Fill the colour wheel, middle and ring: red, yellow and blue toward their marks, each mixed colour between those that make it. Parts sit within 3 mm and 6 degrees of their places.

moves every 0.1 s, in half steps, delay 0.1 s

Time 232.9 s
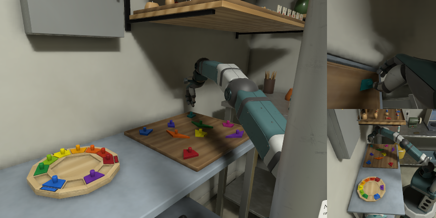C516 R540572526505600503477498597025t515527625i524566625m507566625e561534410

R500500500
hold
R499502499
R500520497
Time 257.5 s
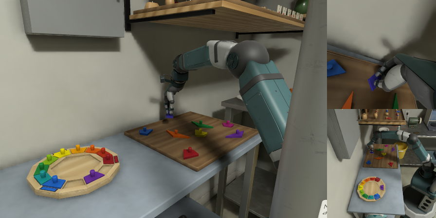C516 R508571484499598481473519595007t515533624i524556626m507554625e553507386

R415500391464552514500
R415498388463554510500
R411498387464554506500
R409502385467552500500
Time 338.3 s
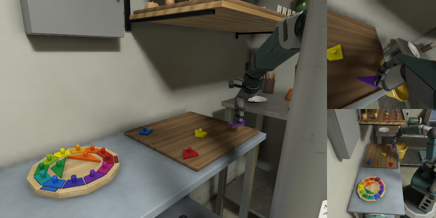C516 R580569460498599486510514598006t515534624i524557626m507554625e575489353

R434484476494518517500
R409492464488526522500
R394496457485530525500
R386498454485532525500
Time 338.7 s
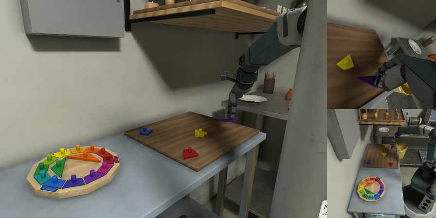C516 R566566454483597482522522595006t515534624i524557626m507554625e573488348

R386500454484532523500
R386502454482532522500
R386504454482530519500
R390512458484528515500
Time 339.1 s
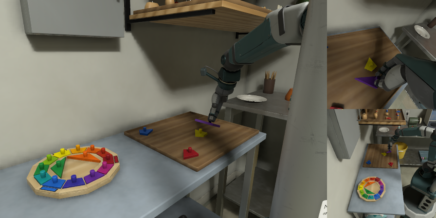C516 R543566444464590477538537585006t515535624i524556626m507554625e571488345

R399520463484524512500
R425532472488518508500t502503500
R453538481493510504500
R476536489497504503500
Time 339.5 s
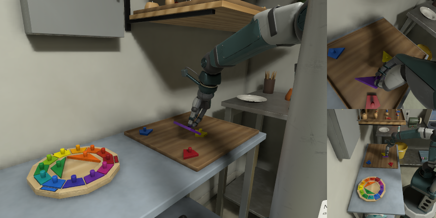C516 R527569438454585475546547576006t515534624i524556626m507554625e569488346

R489528497
R496522498
R497520500
R493520496
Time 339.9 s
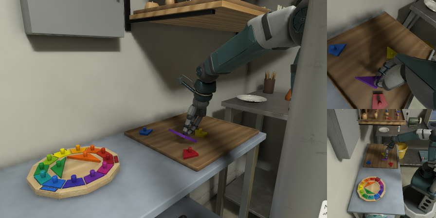C516 R523576437453584475547548574006t515534625i524556626m507554625e568489349

R486522491500496500500
R482524492
R482526492500496500500
R485526495500496500500
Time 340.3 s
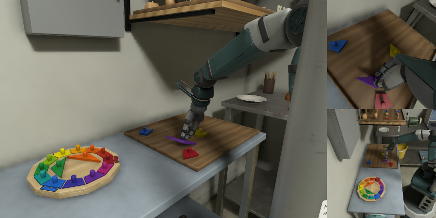C516 R521581436453584474545548575007t516534625i524556626m507554625e567489350

R487524495500496500500
R492516497t499504499i500497499
hold
hold
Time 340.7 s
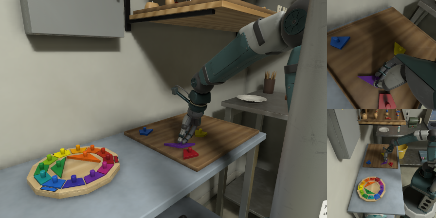C516 R519584435454584473543548576007t515531625i524555625m506552624e566489351

hold
R497500497t501504499i500499500
R497496497t501500500i500501500m500501500
R499494499t500498500i500502500m500502500
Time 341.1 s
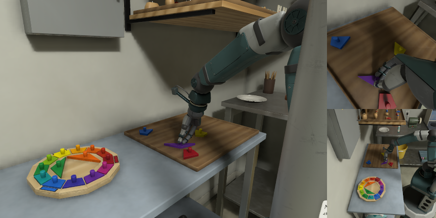C516 R519584435454584473543548576008t515531625i524555626m506553624e566489351

R497490500t500495500i500504500m500504500
R499484501t500492500i500510500m500511501
R501476501501496499500t500496499m500511501
R503474500506488497500t500500499
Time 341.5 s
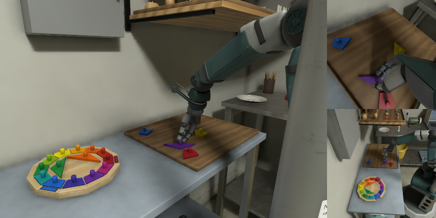C516 R518581435454584473543548576021t515525625i524562625m507560624e566489351

R500476500510476496500m500504501
R496484498517460495500
R493490498524446491500
R492496497530438488500
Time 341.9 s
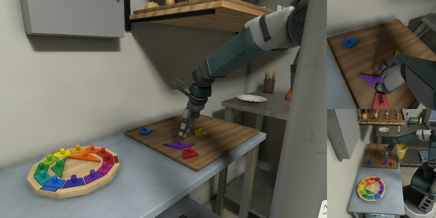C516 R519577435465589472523537590025t515527624i524566625m507566625e568488347

R490498495532434484500
R492498494533432483500
R492498494536434480500
R492498494533440480500
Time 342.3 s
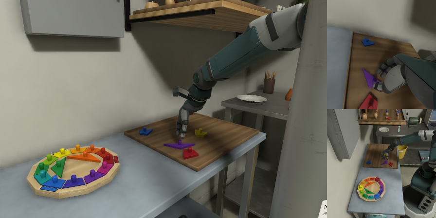C516 R518577434487598483480514597025t515527624i524566625m507566625e570488342

R492498494529448481500
R495500494520464487500
R496500496514478492500
R497502497507490496500
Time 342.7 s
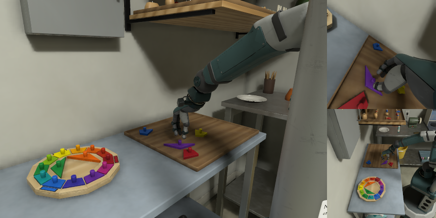C516 R518577434500600497456503590025t515527624i524566625m507566625e571487340

hold
R499500499
hold
R500502500
R499516499500500500500
R497532494
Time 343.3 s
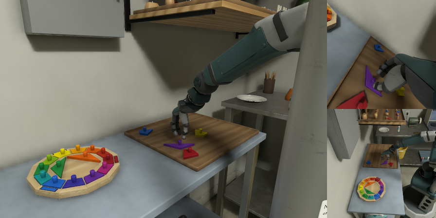C516 R517577434501600499454501589025t515527624i524566625m507566625e571487340

R497534494
R499526499
R500514500
hold
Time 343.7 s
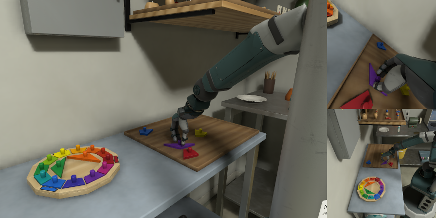C516 R517584433501600499453502588025t515527624i524566625m507566625e569488342

hold
Rt501506500i500495500m500495500
hold
Rt500505500i500494500m500495500
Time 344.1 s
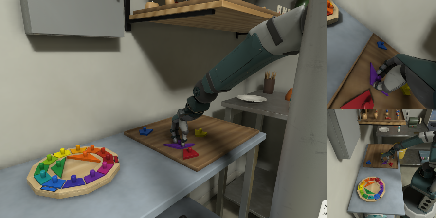C516 R517584433501600499453501588020t515529624i524564626m507563625e569488342

Rt500505500i500494500m500495500
Rt500504500i500494500m500495500
Rt500504500i499494500m500494500
Ri499494500m500497500
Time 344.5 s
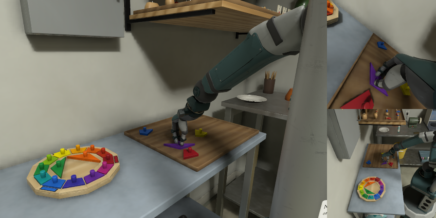C516 R517584433501600499453501588008t515535625i524557626m507558626e569488342

Rt500502499i499498499m500499499
Rt500505498m500498498
hold
R499500499
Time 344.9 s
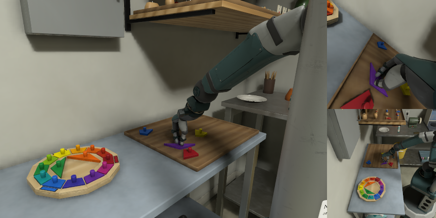C516 R517584433501600499453501588006t515535624i524556626m507557625e569488342

Ri500498499
hold
R500492500
R500484500
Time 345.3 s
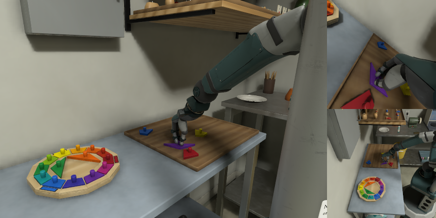C516 R517583433501600499453502588006t515535624i524556625m507557625e570488342

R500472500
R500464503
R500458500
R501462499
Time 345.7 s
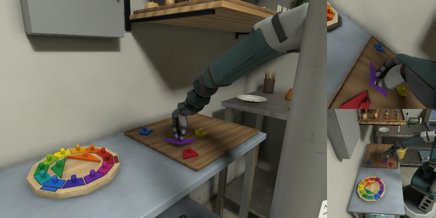C516 R517578433501600499453501588006t515535624i524556625m507557625e571487340

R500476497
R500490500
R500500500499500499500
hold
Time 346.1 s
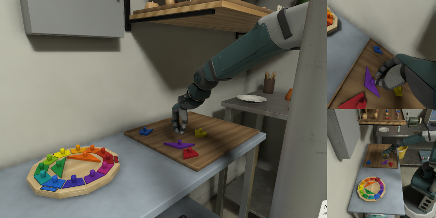C516 R517574433501600498453502588001t515539623i524554625m507555624e572487337

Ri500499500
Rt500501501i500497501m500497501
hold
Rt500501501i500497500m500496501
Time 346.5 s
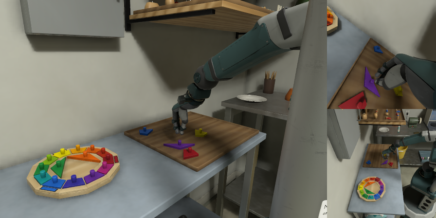C516 R517574433501600498453502588000t515539624i524553626m507553625e572487338

R500496500t500489501i500512500m500512500
R499488501499500499500t500488500i500515500m500515500
R499484501497500497500i500513500
R499490501496500498500
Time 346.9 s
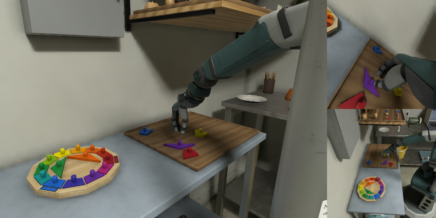C516 R517572433501600498453503588018t515530624i524563626m507564625e572487338

R497496500496500498500t500498500m500501500
R499500499
hold
hold
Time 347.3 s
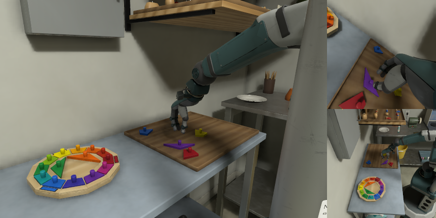C516 R516571433502600495453505588024t515527624i524566626m507566625e571487338

R501522499
R500542497
R500550497
R501542499
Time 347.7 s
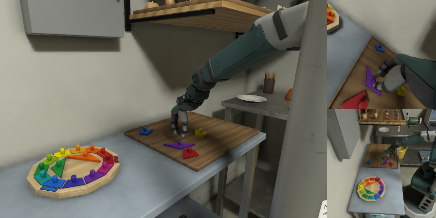C516 R517578432502600495453505588024t515527624i524566626m507566625e570487340

R501534499
R501526501
hold
R501506501
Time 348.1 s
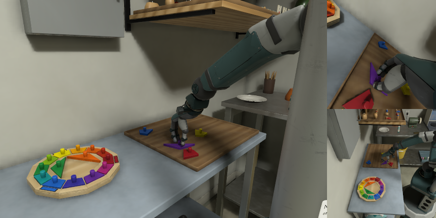C516 R517583432502600495453505588024t515527624i524566626m507566625e569488343

hold
R500500500t500505500i500494500m500495500
hold
Rt500505500i500494500m500494500
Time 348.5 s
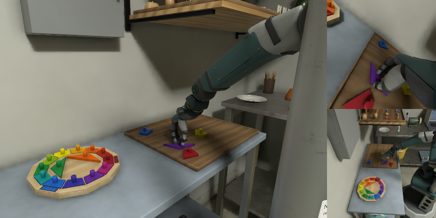C516 R517584432502600495453505588017t515531624i524562626m507563626e569488343

Rt500504500i500494500m500494500
Rt500504500i500494500m500494500
Rt500504500i500493500m500494500
Rt499500500i500493499m500494499
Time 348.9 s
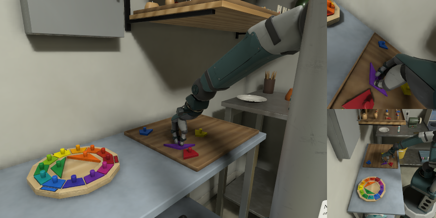C516 R517583432502600495453505588007t515534625i524556626m507556626e569488343

Rt500503499i499498499m500498499
Rt500505498
Rt501506498
hold
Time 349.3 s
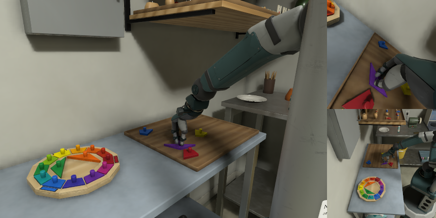C516 R517584432502600495453505588006t515535624i524555626m507556626e569488343

Rm499498499
R500494500
R499488499
R499476499
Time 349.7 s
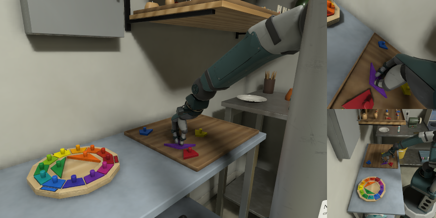C516 R517582432502600495453505588006t515535624i524555626m506556626e569488342

R500464500
R501458501
R500460503t500503500
R500472503
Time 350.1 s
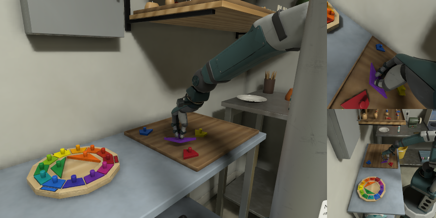C516 R517575432502600495453505588006t515535624i524555626m506556626e571487339

R499486501
R500496500
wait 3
R497494497500498500500
R490490493501496499500
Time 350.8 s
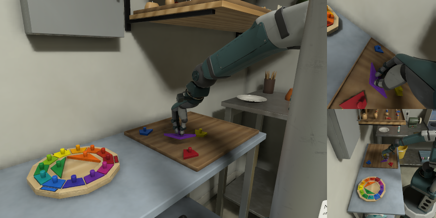C516 R517573433502600495453505588006t515535625i524555626m506556626e571487338

R471488481501488499500
R446490466501480499500
R416496448502468496500
R393502433502460496500
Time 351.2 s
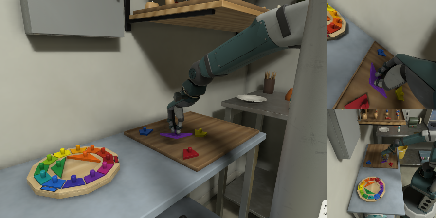C516 R509571428504600497444505583006t515535625i524555626m506556626e571487338

R377502424503456497500
R368498418503454497500
R362498413503454497500
R362500413504456499500
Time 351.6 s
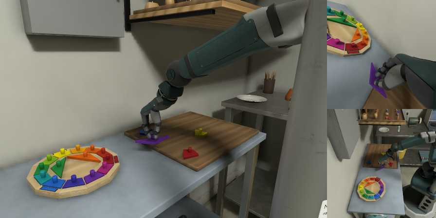C516 R486571414508600501422506562006t515535625i524555626m506556626e566488341

R363502412504458499500
R367504413504460499500
R374508418504462499500t499503499
R385512424504468499500
